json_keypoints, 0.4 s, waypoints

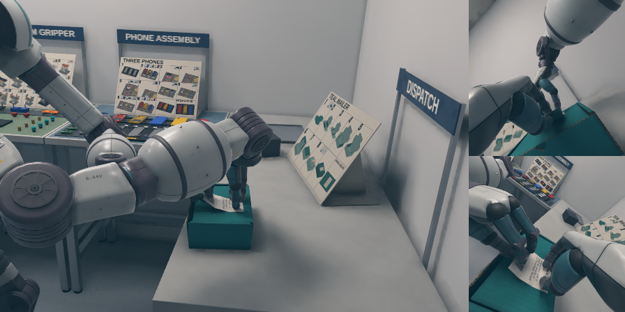R 758 -12 943, 0 0 -100, 0 100 0, 21, tips 21 37 153, 30 79 154, 6 79 154. L 678 -19 955, 79 3 -62, -62 -2 -79, 0, tips 21 -49 152, 30 -66 154, 5 -66 153. Base. Camera 761 -1023 1447, -1 93 -36, 100 3 4
{"right": {"points": [758.1, -11.0, 1063.1, 758.5, -32.2, 943.1, 758.4, 9.1, 943.0], "thumb": [21.3, 37.0, 153.0], "index": [29.7, 78.8, 154.4], "middle": [5.8, 78.6, 154.2]}, "left": {"points": [583.2, -23.1, 1029.4, 671.5, -19.7, 947.6, 683.9, -19.3, 963.4], "thumb": [21.2, -48.7, 151.8], "index": [29.7, -66.4, 153.7], "middle": [5.5, -66.3, 152.8]}, "base": [0.0, 0.0, 0.000]}

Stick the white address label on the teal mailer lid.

{"right": {"points": [758.6, -12.7, 1054.6, 758.7, -34.6, 934.5, 758.6, 9.5, 934.6], "thumb": [21.3, 35.6, 153.3], "index": [29.7, 79.4, 154.6], "middle": [5.8, 80.6, 155.2]}, "left": {"points": [584.9, -22.9, 1029.3, 672.2, -19.5, 946.2, 686.5, -19.0, 964.5], "thumb": [21.2, -44.9, 151.8], "index": [29.7, -69.9, 153.8], "middle": [5.5, -69.8, 152.8]}, "base": [0.0, -0.1, 0.000]}
